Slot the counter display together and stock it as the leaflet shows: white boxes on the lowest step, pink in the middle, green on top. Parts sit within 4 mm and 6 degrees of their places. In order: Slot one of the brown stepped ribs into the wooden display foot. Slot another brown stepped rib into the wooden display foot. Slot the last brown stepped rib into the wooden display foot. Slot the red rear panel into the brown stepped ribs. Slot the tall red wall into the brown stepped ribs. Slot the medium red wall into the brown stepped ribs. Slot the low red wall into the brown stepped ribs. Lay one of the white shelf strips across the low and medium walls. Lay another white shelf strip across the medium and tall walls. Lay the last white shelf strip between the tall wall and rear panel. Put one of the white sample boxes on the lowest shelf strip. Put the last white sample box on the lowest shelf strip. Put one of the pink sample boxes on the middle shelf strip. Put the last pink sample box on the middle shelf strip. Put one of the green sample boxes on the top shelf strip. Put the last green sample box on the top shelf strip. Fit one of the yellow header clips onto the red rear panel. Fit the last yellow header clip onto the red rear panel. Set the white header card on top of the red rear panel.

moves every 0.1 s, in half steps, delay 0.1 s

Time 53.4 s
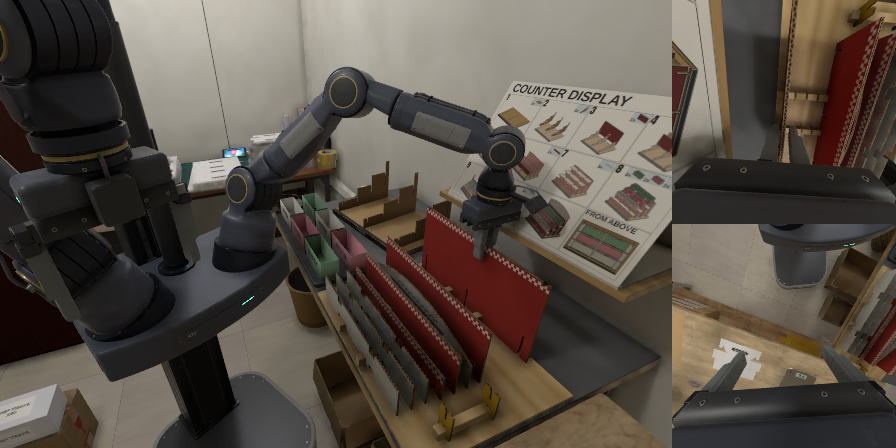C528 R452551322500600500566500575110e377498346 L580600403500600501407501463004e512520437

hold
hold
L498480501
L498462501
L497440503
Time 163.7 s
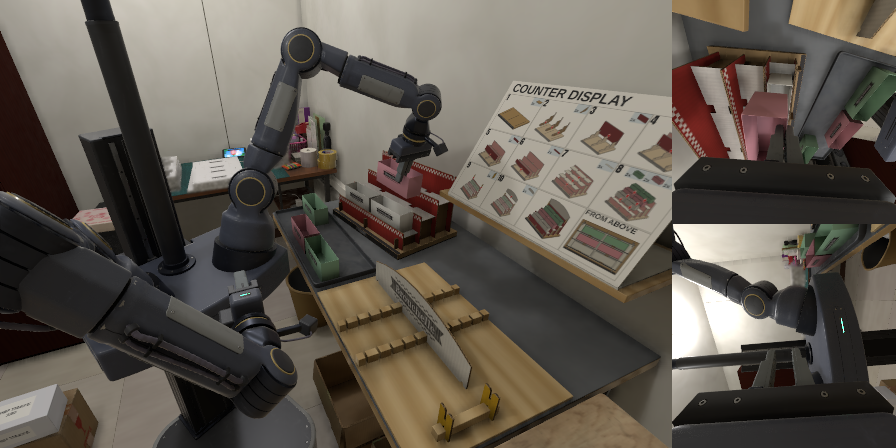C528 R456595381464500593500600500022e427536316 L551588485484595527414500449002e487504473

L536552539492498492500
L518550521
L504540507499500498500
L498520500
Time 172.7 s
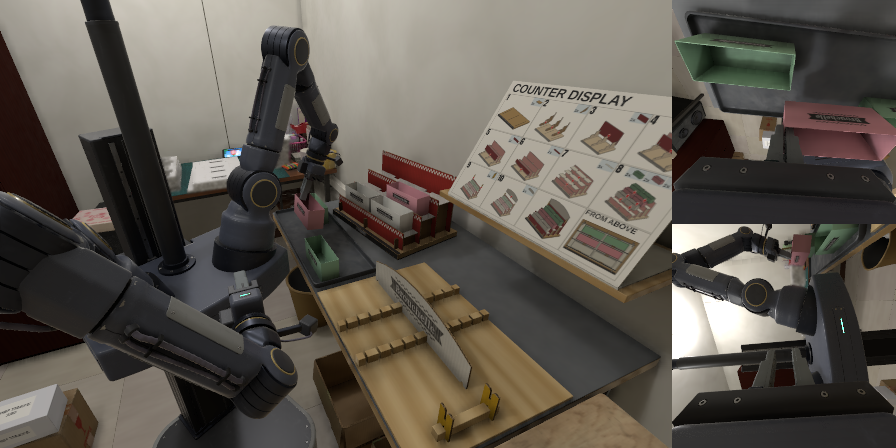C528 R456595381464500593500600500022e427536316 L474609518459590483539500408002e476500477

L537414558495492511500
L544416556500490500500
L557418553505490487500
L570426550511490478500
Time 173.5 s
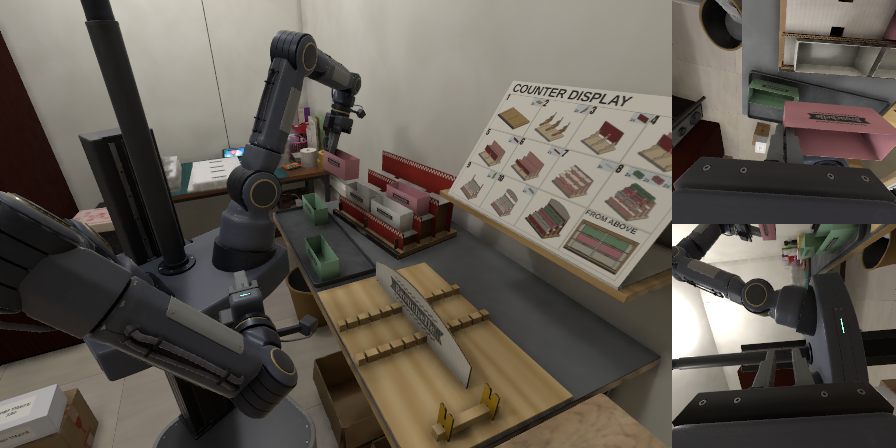C528 R456595381464500593500600500022e427536316 L502580539474596486550501414002e481503481

L597482542504498493500
L590500538
L575526532
L556550526
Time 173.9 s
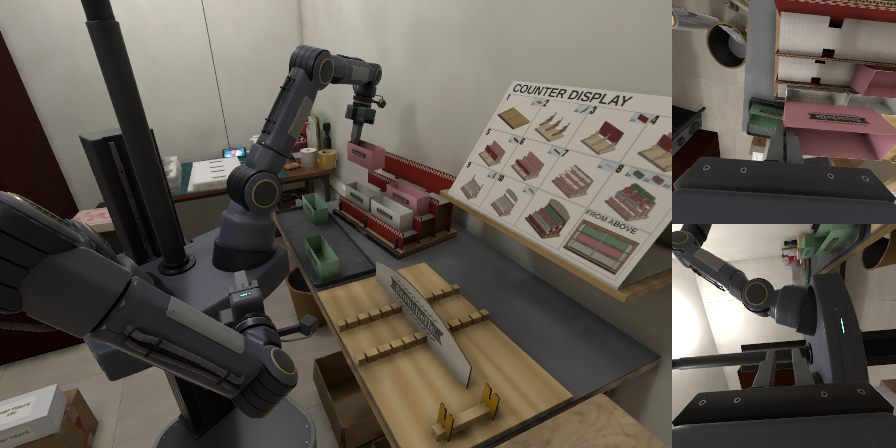C528 R457595381464500593500600500022e427536316 L521580547477596487551501414002e491513489

L537574517
L522584509
L509574504
L501556502
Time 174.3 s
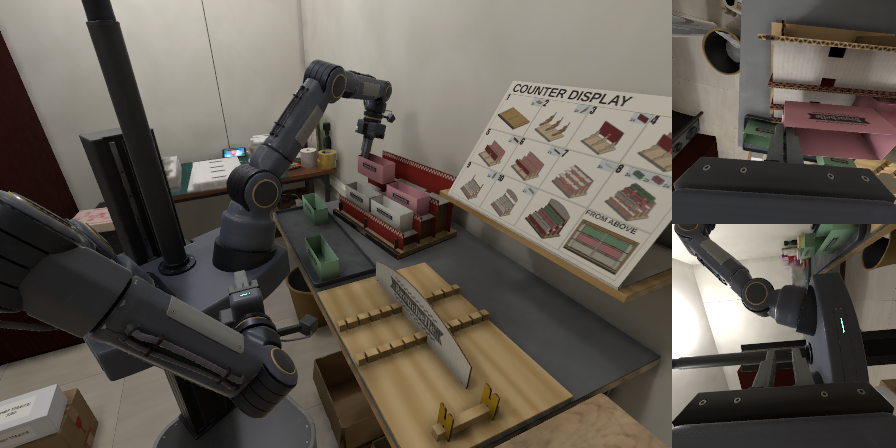C528 R456595381464500593500600500022e427536316 L527595549477596487551500414002e497521494

L498528501
hold
hold
hold
hold
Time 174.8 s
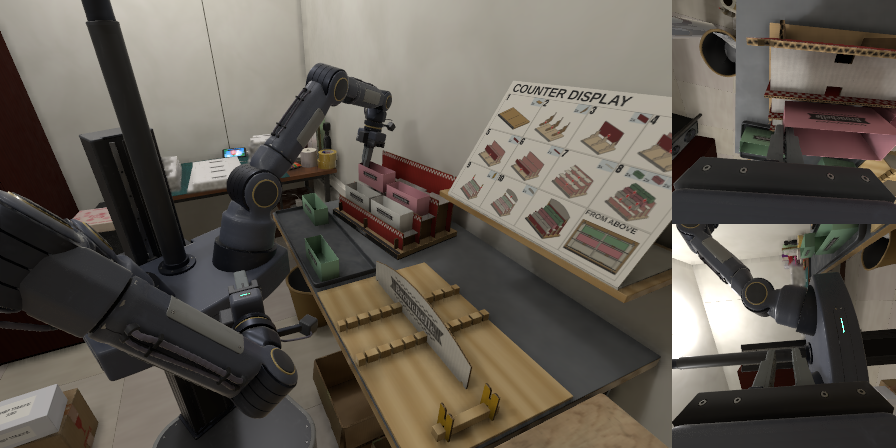C528 R456595381464500593500600500022e427536316 L527599549477597487551501414002e498522494

L503506505
L508516508
L506528508
L503532505
L498528500
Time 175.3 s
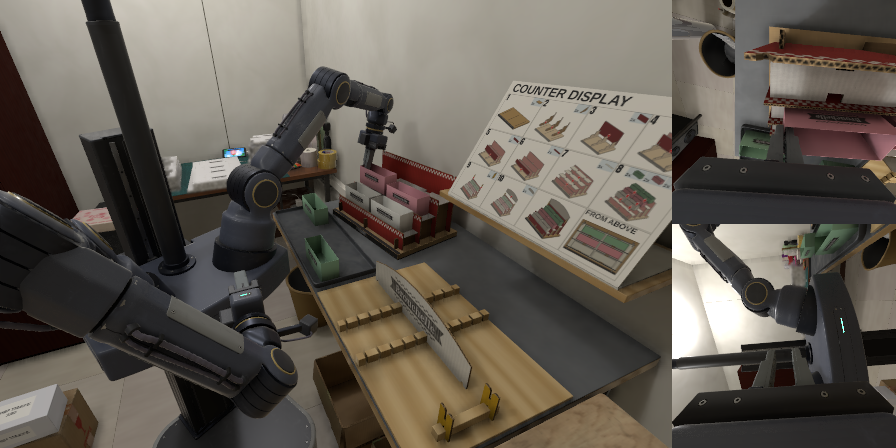C528 R456595381464500593500600500022e427536316 L529603551477596487551501414002e500525496

L498520500
hold
hold
L496498499
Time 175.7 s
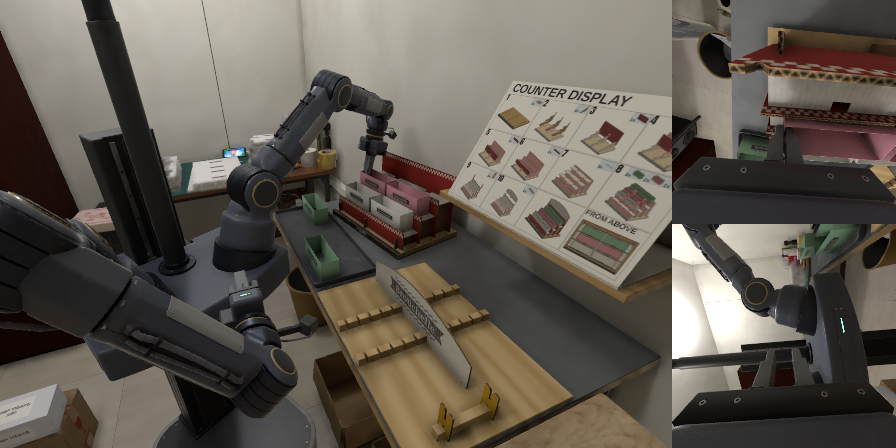C528 R456595381464500593500600500022e427536316 L529607551477597487551501414002e501526497

hold
L498498500500498500514
L498498500500498500511
hold
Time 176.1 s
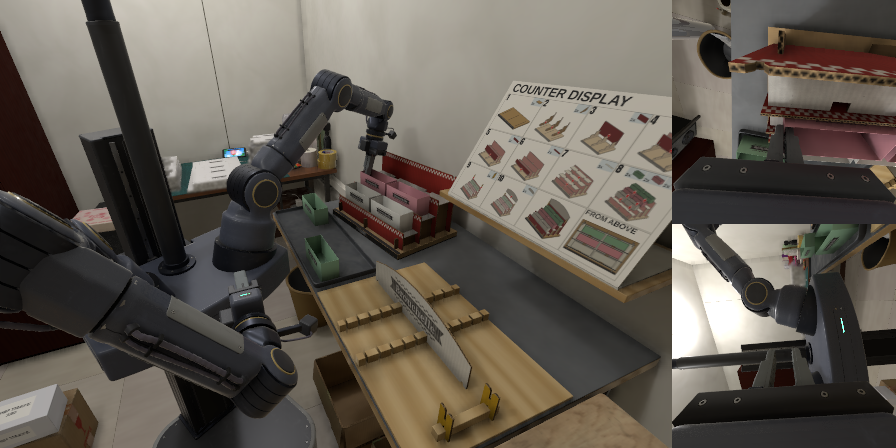C528 R456595381464500593500600500022e427536316 L529607551477597487552501415002e501526497

hold
hold
hold
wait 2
L496478499
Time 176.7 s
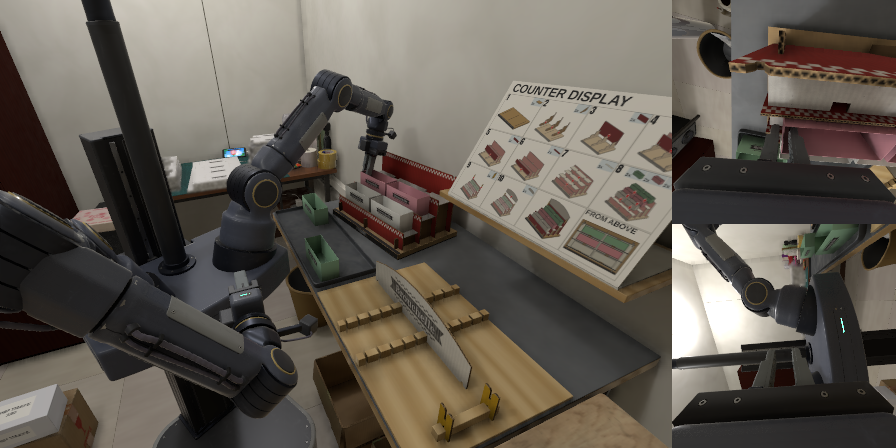C528 R456595381464500593500600500022e427536316 L529607551477597487552501415013e501526497

L494456501
L485448501502502499500
L473454502503504497500
L447454500503506495500
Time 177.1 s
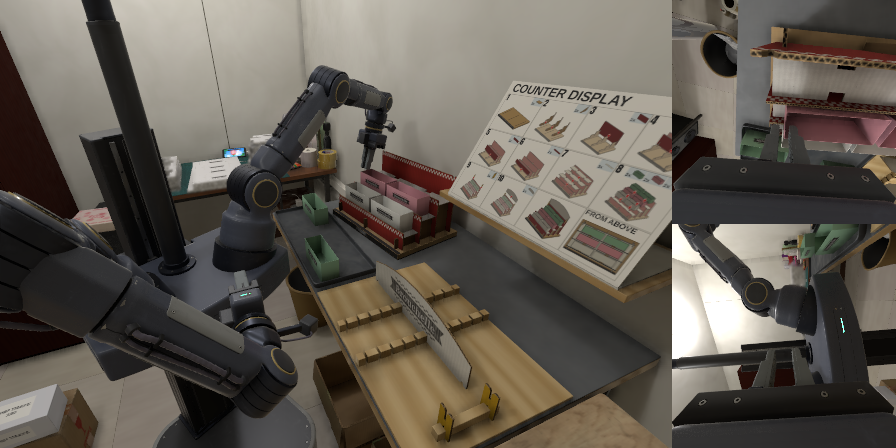C528 R456595381464500593500600500022e427536316 L526599551478597488551501414013e497521494

L419452501504506491500
L401454501505506489500
L392462503505508489500
L388482502505508489500
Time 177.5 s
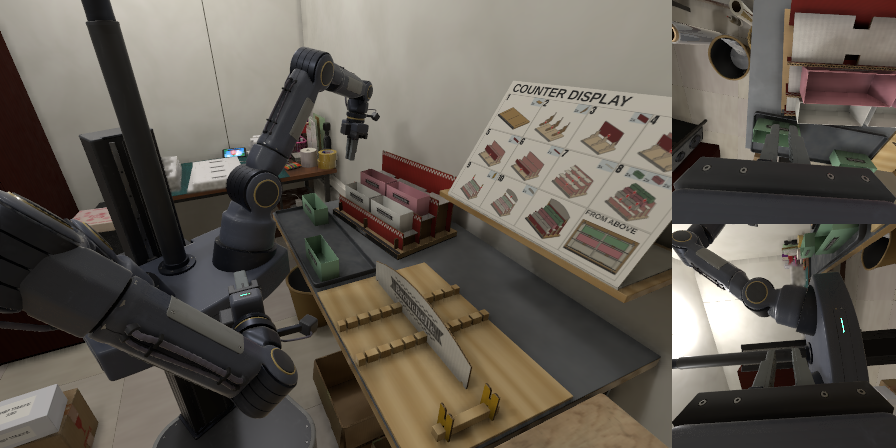C528 R456594381464500593500600500022e427536316 L508590551485599492547500412013e486509488

L388502504504506491500
L394530506504504493500
L404554508504502493500
L412574508504502493500
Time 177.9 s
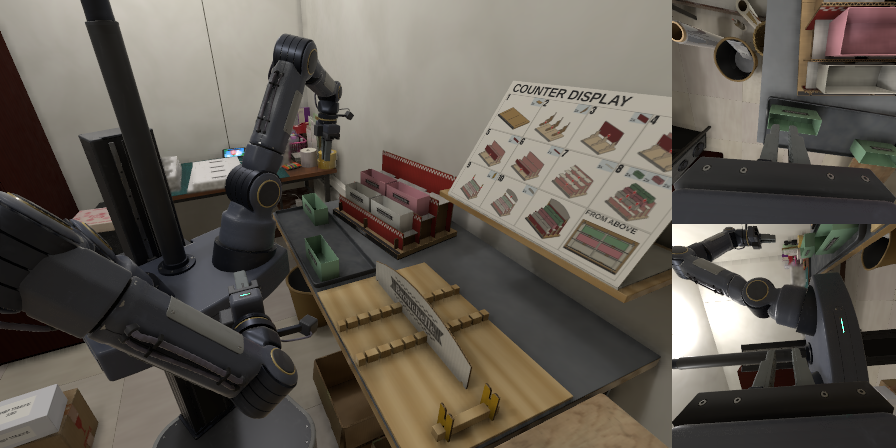C528 R456595381464500593500600500022e427536316 L487596552491600496544500410013e479505485

L426582507504504493500
L442590503506508491500
L454594501507510489500
L475576500504508491500
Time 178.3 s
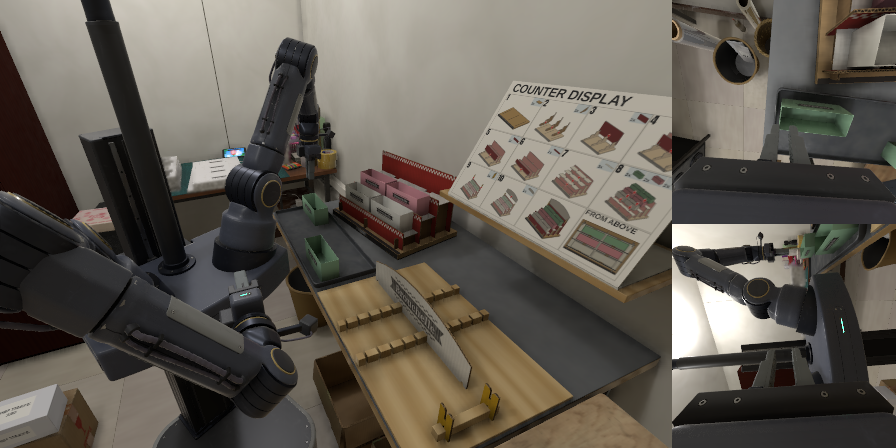C528 R456594381464500593500600500022e427536316 L475614553497600500539501408013e480508491

L489556502
L498528500
L498508500
hold
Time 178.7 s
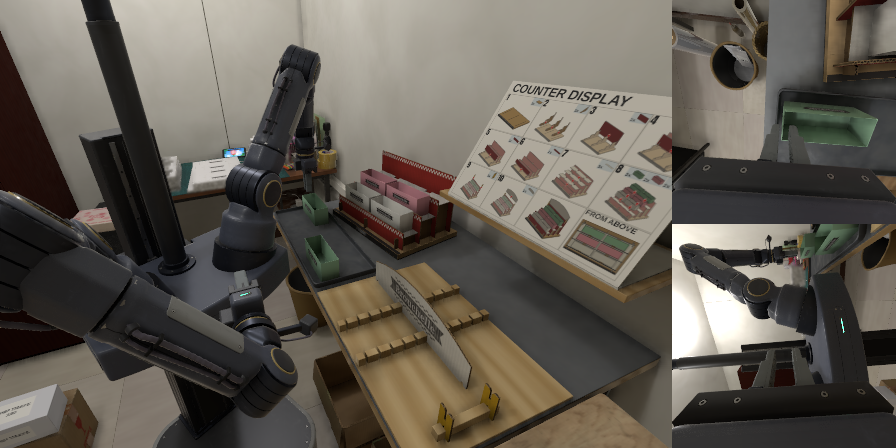C528 R456594381464500593500600500022e427536316 L474621553499600500538500407013e481511495

hold
L498518500
L498538500500502498500
L498546500
L498540500
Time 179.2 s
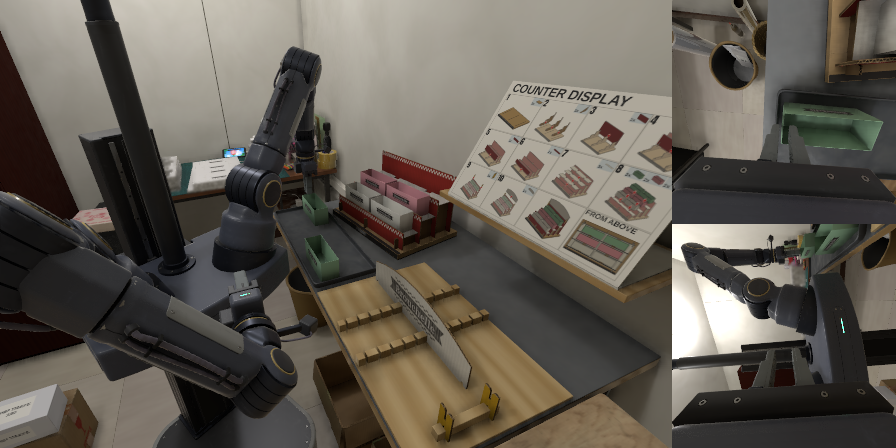C528 R456595381464500593500600500022e427536316 L474626553500600500537500407013e482514498

L498522500
hold
L496498501
L496498501500500500487
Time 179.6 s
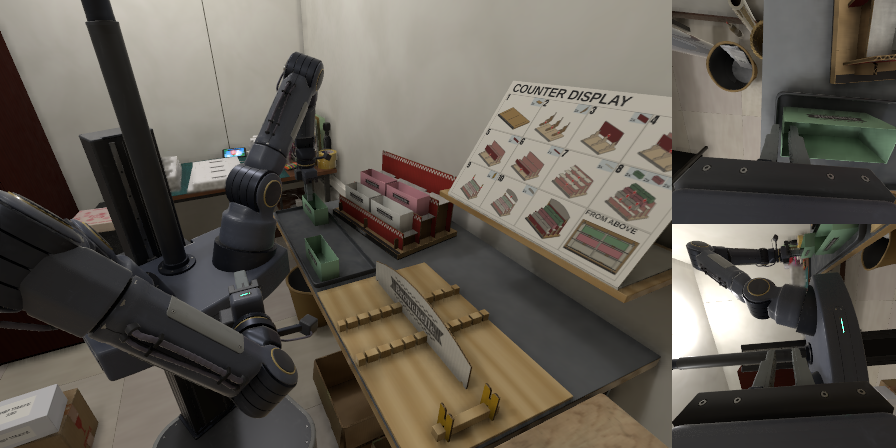C528 R456594381464500593500600500022e427536316 L474631553500600500537500407013e482515500

hold
L498498500
hold
hold
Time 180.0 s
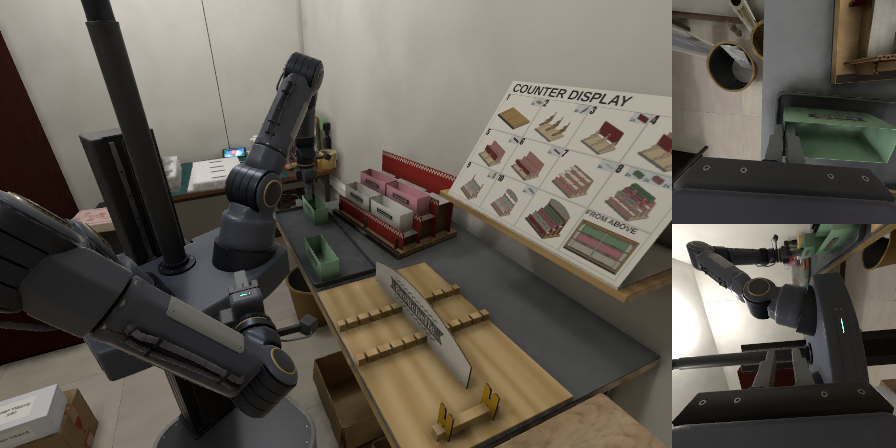C528 R456594381464500593500600500022e427536316 L474631553500600500537500407002e482515500

hold
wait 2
L498476500
L500450502
L507424504499498506500
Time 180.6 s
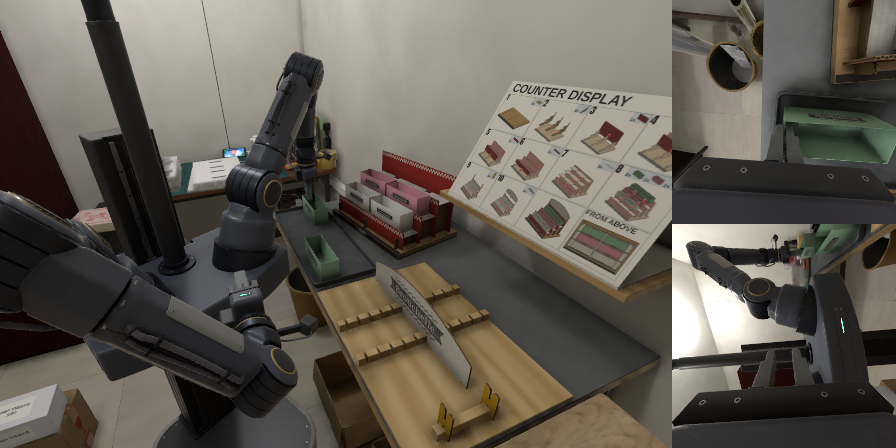C528 R456594381464500593500600500022e427536316 L474628553500600500537500407002e482513497

L519410507496494509500
L535404508497490505500
L547400511500488498500
L557406510504488493500
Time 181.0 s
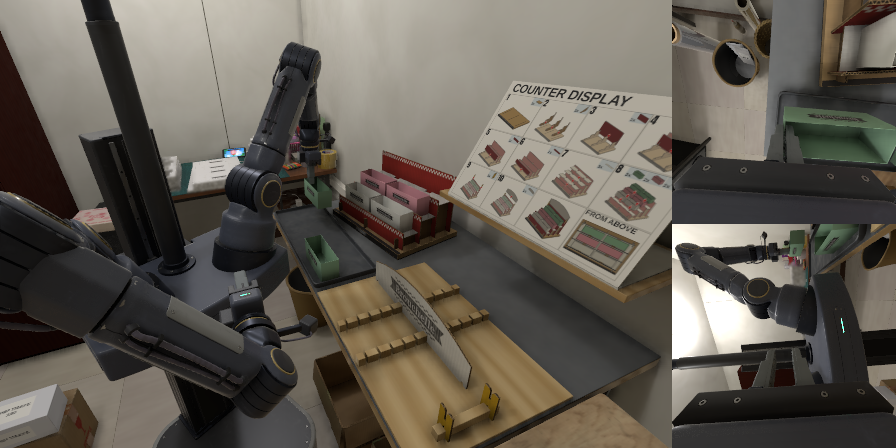C528 R456595381464500593500600500022e427536316 L480610555496600499542501409002e480507489

L568414510504488491500
L583426507504488491500
L593438506504490493500
L601452508501494494500
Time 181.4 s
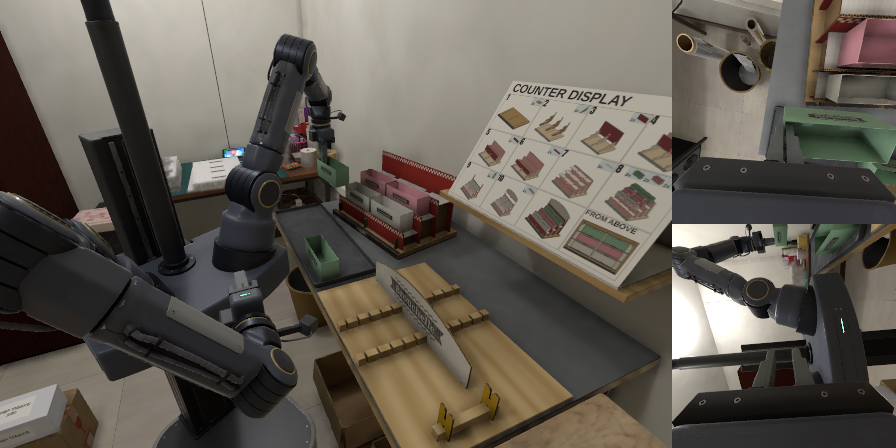C528 R456595381464500593500600500022e427536316 L495593557501600502549501413002e480505484

L607464509501496496500
L605476509500498500500
L610482506500498502500
L610490504498498501500
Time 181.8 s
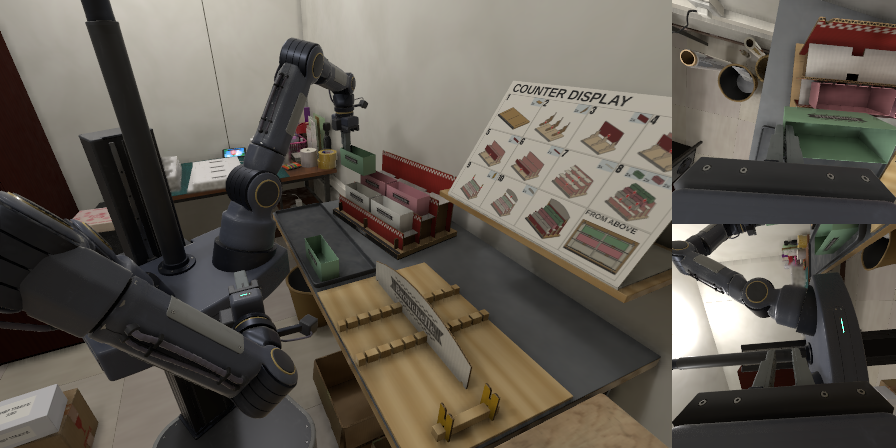C528 R456595381464500593500600500022e427536316 L517586558502600503552501414002e486509488

L609496501498500501500e547550534
L591502499498500501500
L564508497498500501500
L536518496
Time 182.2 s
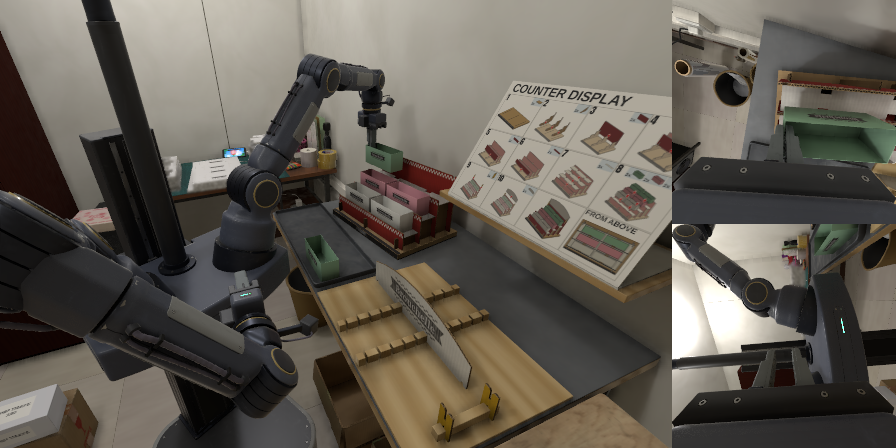C528 R457595381464500593500600500022e427536316 L538586559500600501552501415002e495519494

L513524499
L498518500
hold
hold
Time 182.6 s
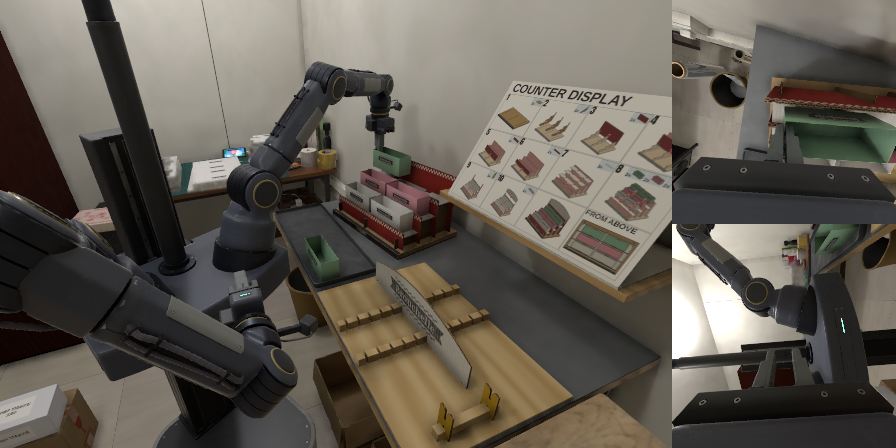C528 R456594381464500593500600500022e427536316 L541590558500600500552500415002e497521494

hold
L503510503
L509522506
L507532506
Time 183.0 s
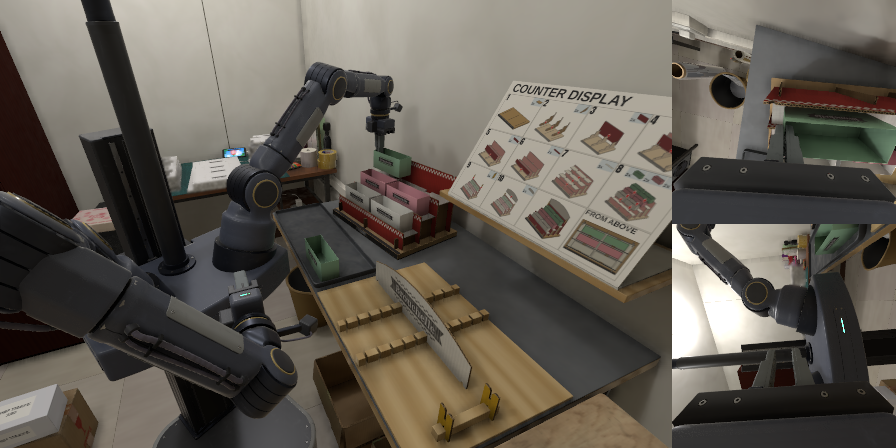C528 R456595381464500593500600500022e427536316 L542592559500600500552500415002e498522495

L501532504
L498526501
L496518499
L496510499
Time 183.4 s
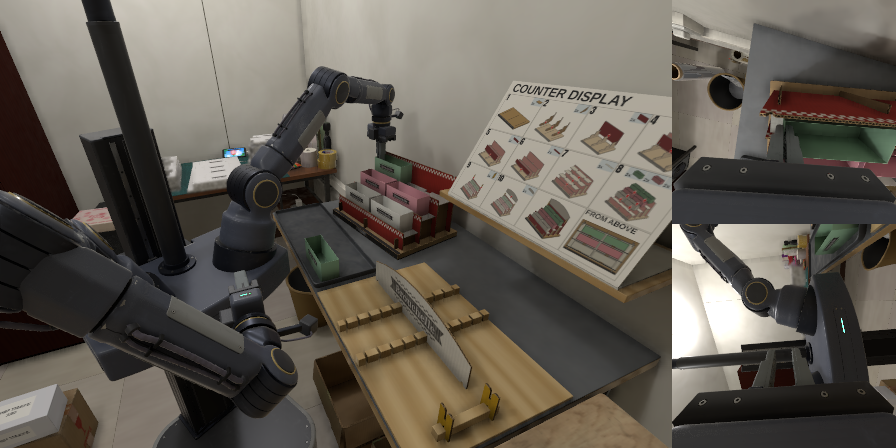C528 R456595381464500593500600500022e427536316 L543598559500600500552500415002e499524496

hold
hold
hold
L498498500502500500514
L498498500502500500511
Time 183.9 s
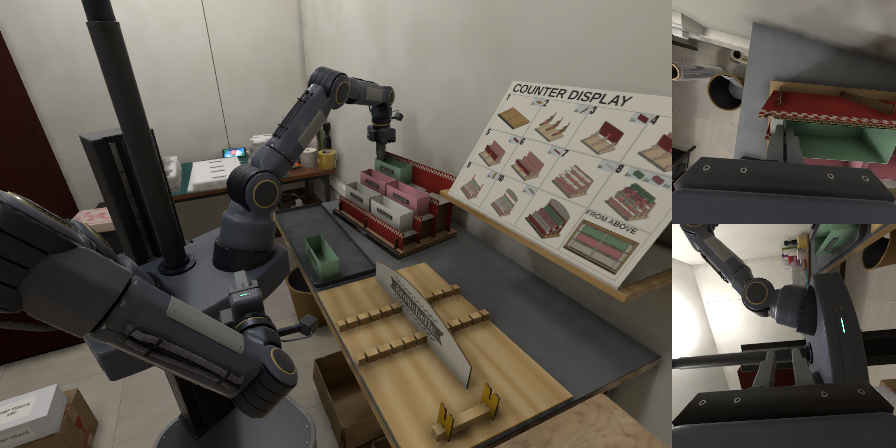C528 R456595381464500593500600500022e427536316 L543599559500600501552501415002e499524496

L498496500500500500500
hold
L496498499
hold
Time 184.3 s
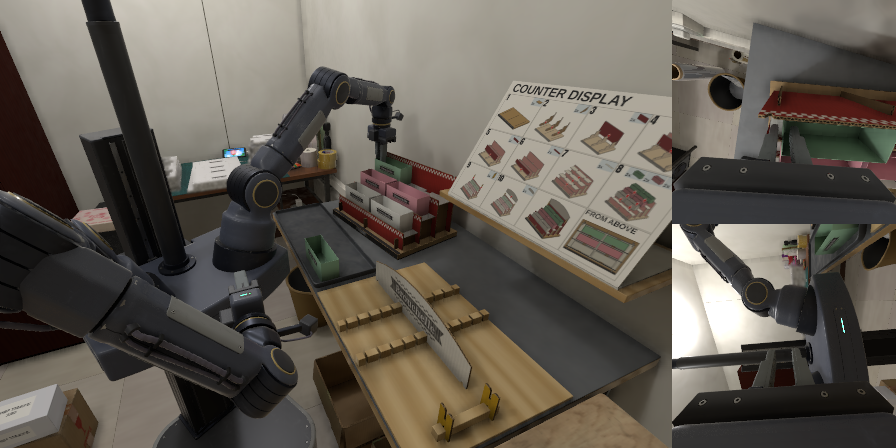C528 R456595381464500593500600500022e427536316 L543599559500600501552501415013e499524496

hold
hold
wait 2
L498478501
L498458500
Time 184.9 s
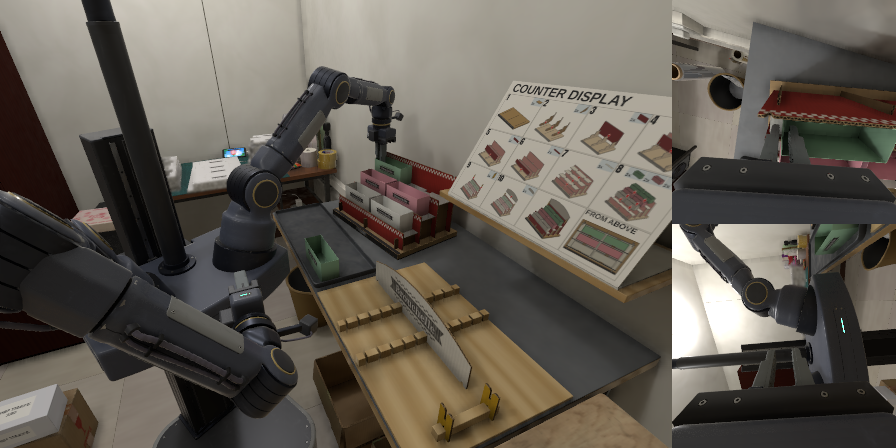C528 R456595381464500593500600500022e427536316 L543597559500600501552501415013e499524496

L495454486
L491468467500502500500
L484478439
L478480412500504502500
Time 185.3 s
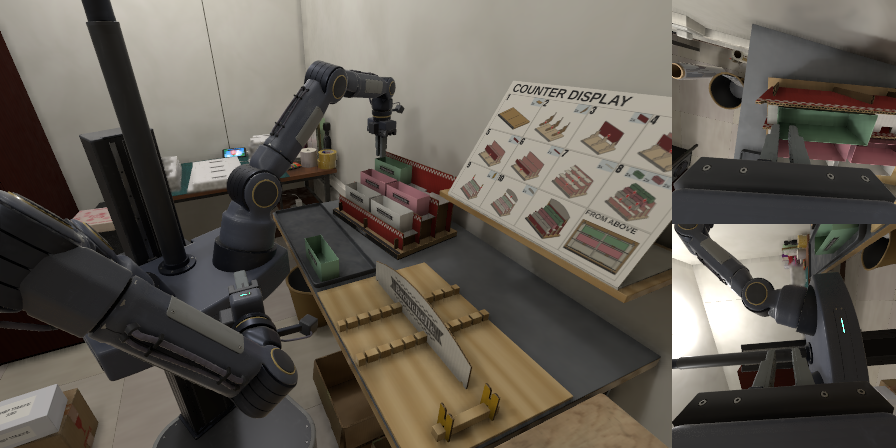C528 R456595381464500593500600500022e427536316 L542591553500600501551501414013e496517491

L476484395
L475490389498504501500
L474498387
L474504383497504503500
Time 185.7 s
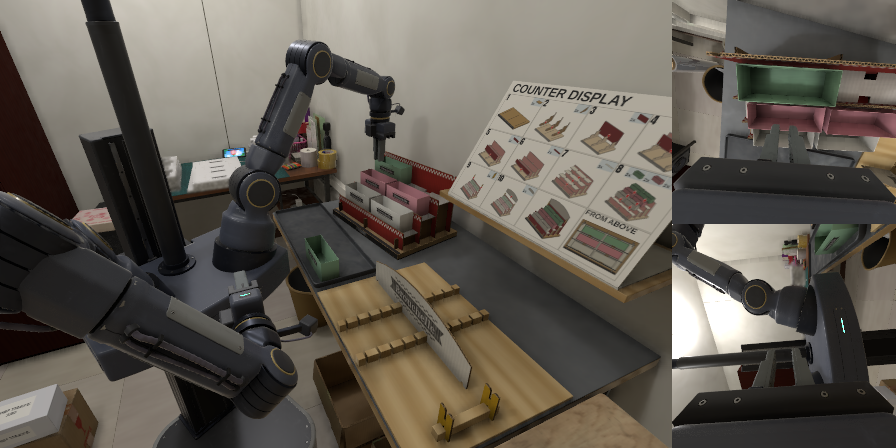C528 R456595381464500593500600500022e427536316 L537589531499600500549501413013e485505479

L478512384
L483522391497502503500
L486536396497502503500
L487550400497500503500
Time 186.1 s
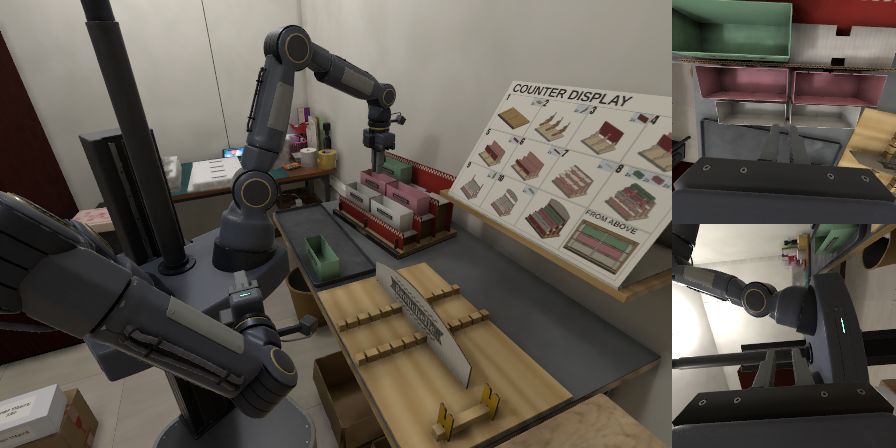C528 R456595381464500593500600500022e427536316 L534594508497600499547501412013e475499474

L487560407497500503500
L483566408497500503500
L477570408
L470568411500502502500
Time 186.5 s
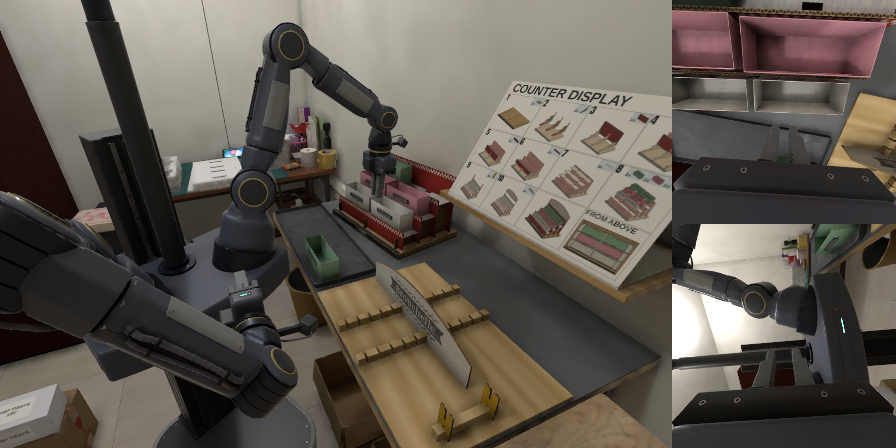C528 R456595381464500593500600500022e427536316 L531607489494600498547501412013e476499473

L462558411500504500500
L450544406
L441528404499504498500
L432516406501506496500
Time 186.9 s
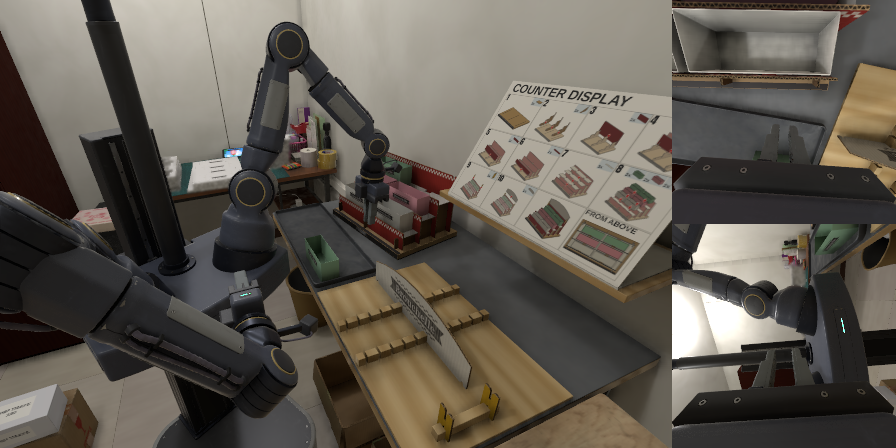C528 R456595381464500593500600500022e427536316 L522617469494600498545501411013e475499473

L429506409501508496500
L426502413501508496500
L423498416501506496500
L423496418501506496500
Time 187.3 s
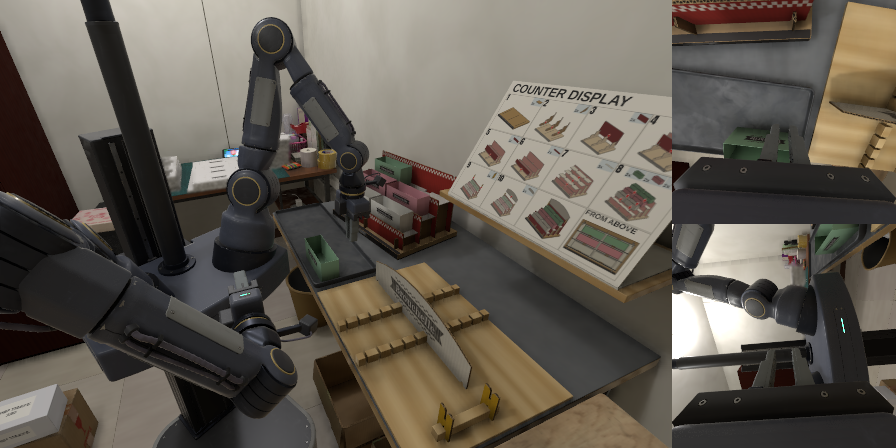C528 R456595381464500593500600500022e427536316 L508618451497600500540501408013e468497473

L433496428501506496500
L448500442
L465512465498502500500
L483522486498502500500
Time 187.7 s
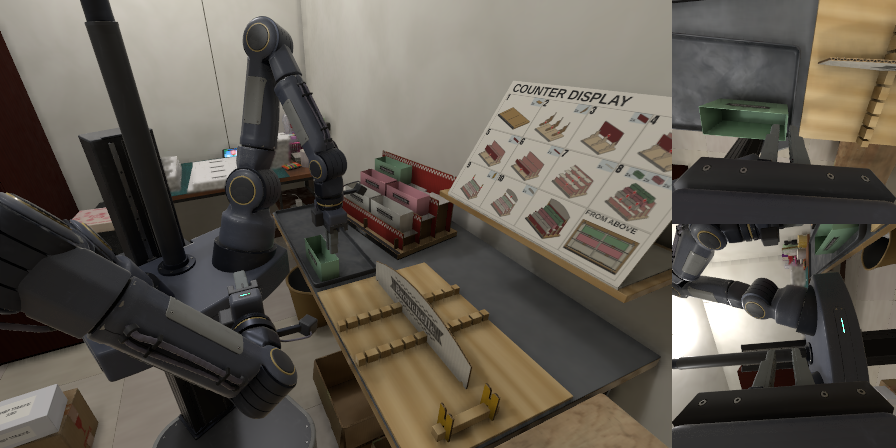C528 R456594380464500593500600500022e427536316 L497619439500600501537501407013e467497474

L494518499
hold
hold
hold
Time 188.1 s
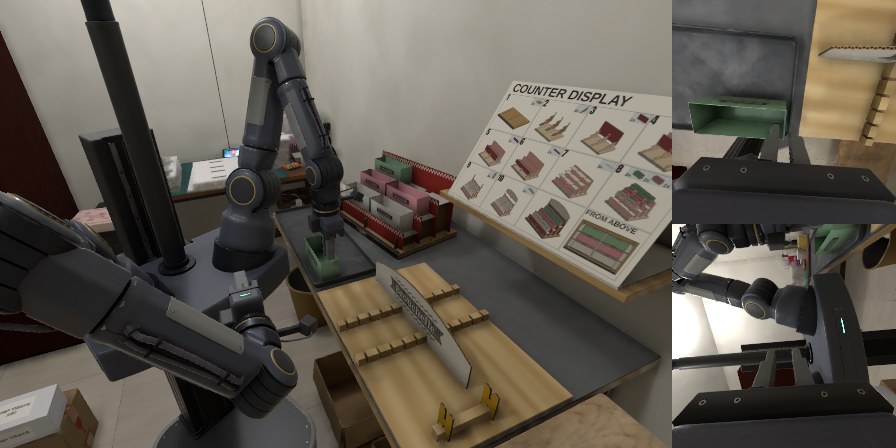C528 R456595381464500593500600500022e427536316 L496621439500600500537501407013e470497473

hold
hold
L500498500
hold
L500500500
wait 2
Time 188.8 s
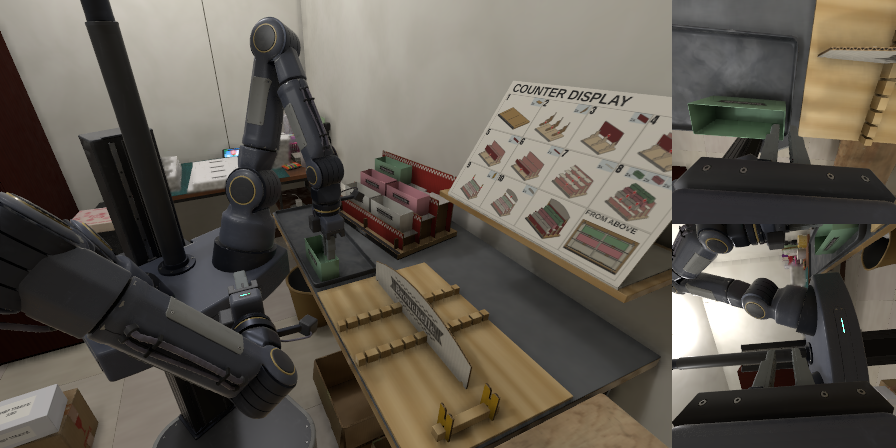C528 R456595380464500593500600500022e427536316 L496621439500600500537500407013e470497473

L500518502
L501536502
L498544501
L498536500500498500500
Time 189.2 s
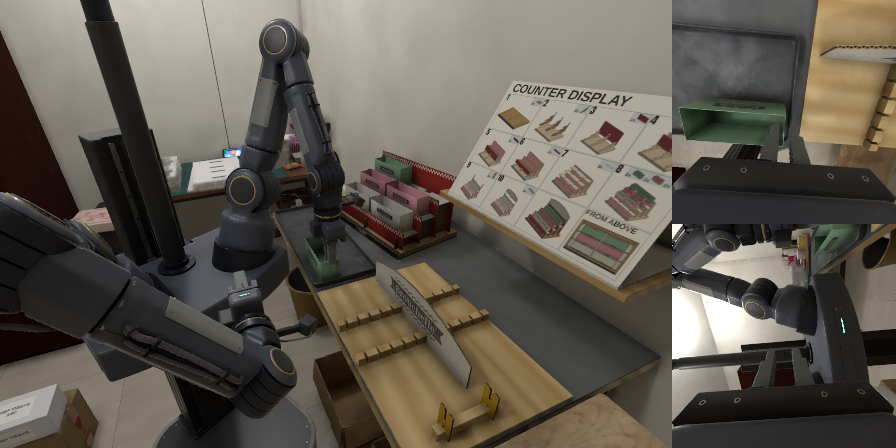C528 R456595380464500593500600500022e427536316 L497628439500600500537501407013e479499470

L496520499
hold
hold
L498498501500500500487
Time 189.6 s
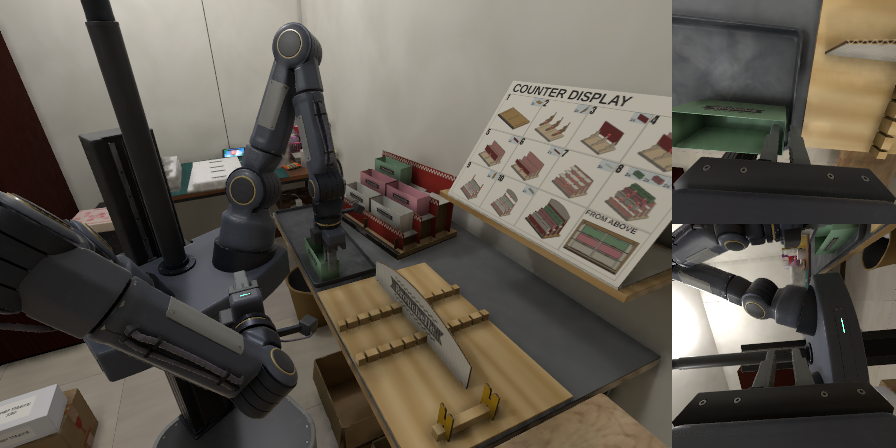C528 R456594381464500593500600500022e427536316 L497630439500600500538501407013e483500468

hold
hold
hold
hold
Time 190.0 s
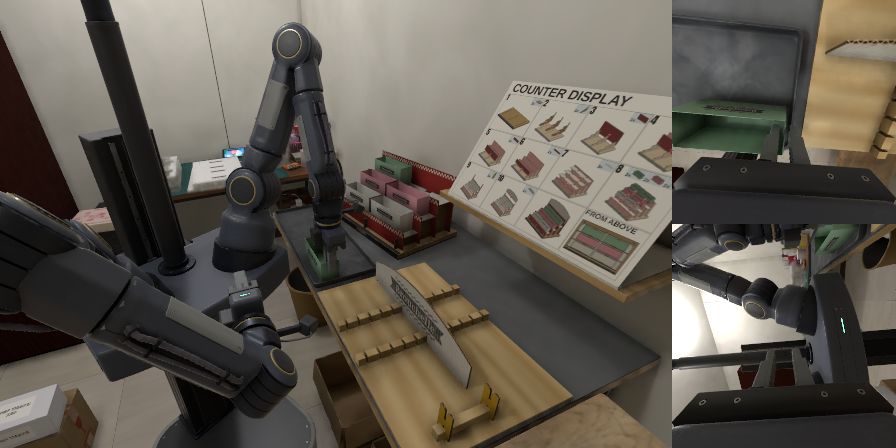C528 R456595380464500593500600500022e427536316 L497630439499600500538501407003e483500468

hold
hold
hold
L500482500
L504464501
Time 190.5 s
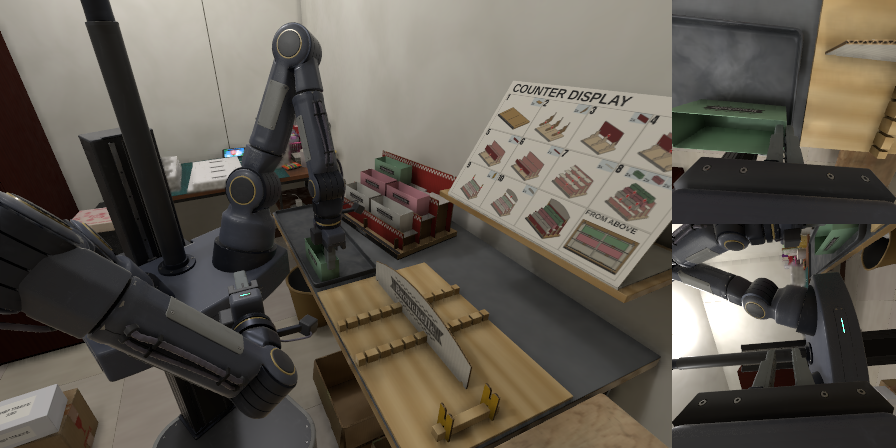C528 R456595380464500593500600500022e427536316 L497629439499600501538501407002e481500469

L518460504
L537464509500500502500
L569468514
L592466520499500504500
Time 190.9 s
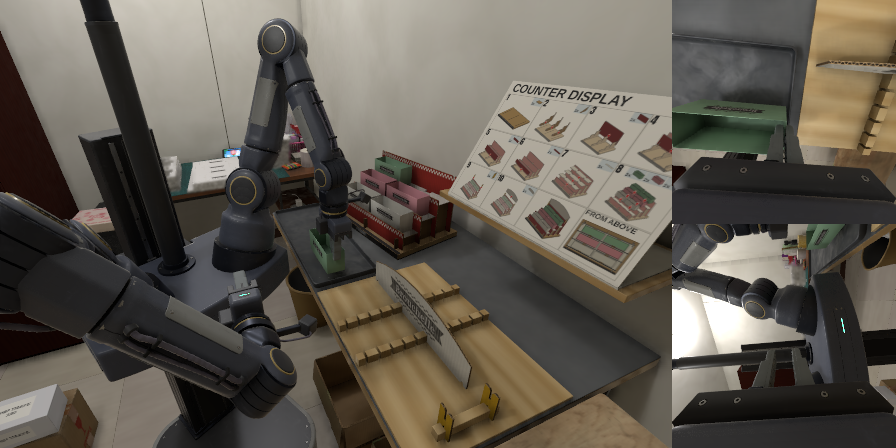C528 R456594380464500593500600500022e427536316 L505622440499600500538501407002e474498471

L599462524499500504500
L600456528499498504500
L596454529
L598448530500496502500
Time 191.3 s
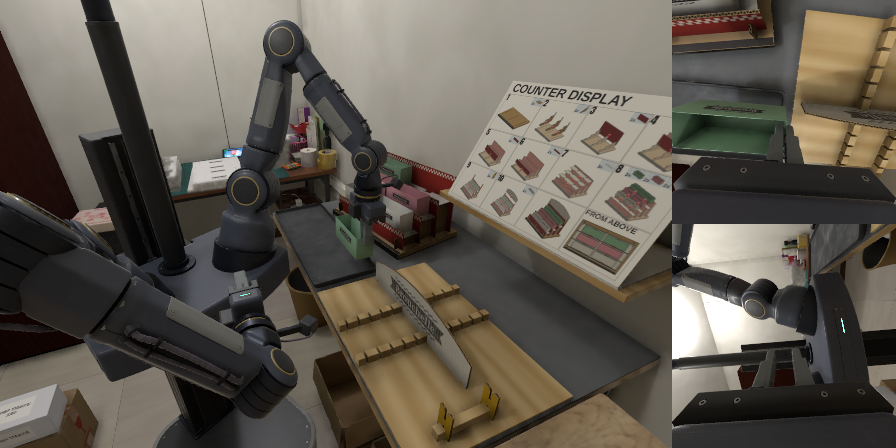C528 R456595381464500593500600500022e427536316 L526613445495600499538501408002e478499471

L590438530500494502500
L580428534500494500500
L566416542500492498500
L554408550500490498500
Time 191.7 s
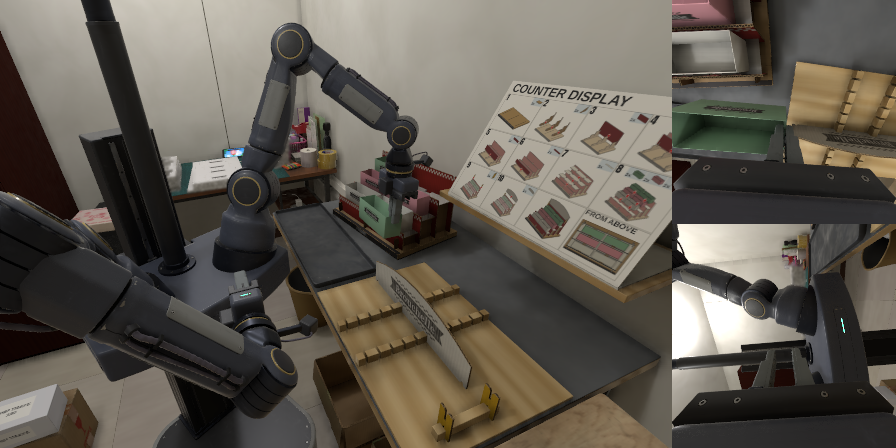C528 R456595381464500593500600500022e427536316 L543599452495600499542501409002e480500471

L542404555500490498500
L541406561501490496500
L545418568503492497500
L554428577503494497500e527512508
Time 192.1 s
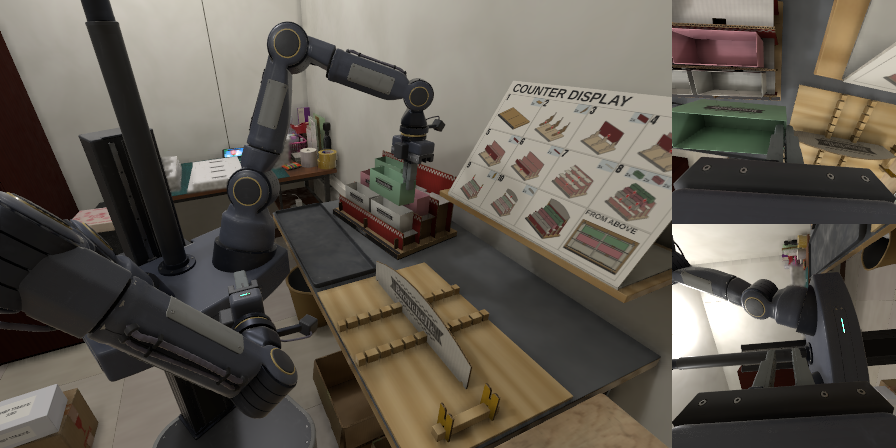C528 R456594381464500593500600500022e427536316 L552580465497600499549500413002e479500472

L562444576502496499500
L567452580502496499500
L576468580501496496500
L578486580
